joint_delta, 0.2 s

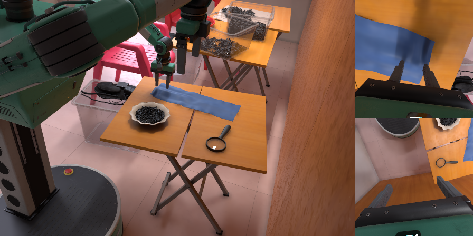R joints 119 5 -91 79 119 -97 76, 530 87 1077, 0 0 -100, 0 100 0, 110. L joints 74 114 -109 118 79 -57 99, 244 607 657, 0 0 -100, -100 -3 0, 46. Torso joints 477. Camera 761 -674 1453, -26 77 -58, 93 36 6

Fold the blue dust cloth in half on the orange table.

L498500497497501505487500
